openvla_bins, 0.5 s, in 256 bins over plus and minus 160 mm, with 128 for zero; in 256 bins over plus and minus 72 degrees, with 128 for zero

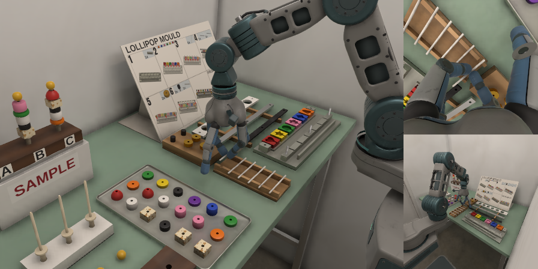R 67 46 944, 7 89 45, -79 -22 56, 0, tips 0 -11 156, 98 0 156, 0 8 155, -97 0 156. Base. Camera 1434, 4 -85 -52

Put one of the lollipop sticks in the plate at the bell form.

160 101 144 130 146 139 0 128 128 128 128 128 128 128 128 128 128 128 128 128 128 128
